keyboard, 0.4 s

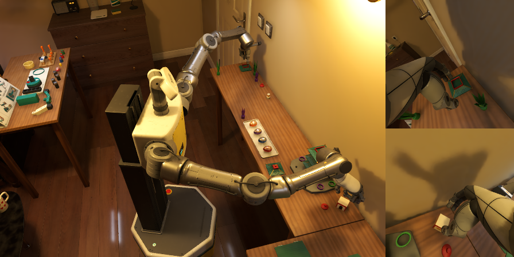R 578 1129 746, 8 99 9, 77 0 -64, 51, tips 13 18 134, 25 85 135, 7 85 135, -11 43 71. L 300 1115 1891, 11 99 0, 13 -2 -99, 57, tips 13 -14 134, 25 -87 136, 7 -87 136, -11 -43 71. Base. Camera 1995, -5 68 73, 100 8 0

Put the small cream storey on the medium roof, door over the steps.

L> a3 f21 w45
